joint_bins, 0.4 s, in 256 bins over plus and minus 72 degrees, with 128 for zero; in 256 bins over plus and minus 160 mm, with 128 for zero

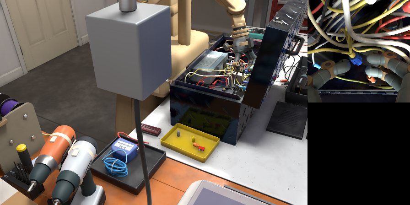R joints -106 46 86 -45 42 -37, 13 431 138, 25 35 -90, -92 38 -10, 18, tips 0 -17 108, 10 16 109, -10 14 108. Torso joints 445. Camera 991 669 647, -70 -46 -54, -52 85 -5

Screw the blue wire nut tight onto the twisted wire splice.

136 124 134 153 114 112 47 128 128 128 128 128 128 128 129 129 128
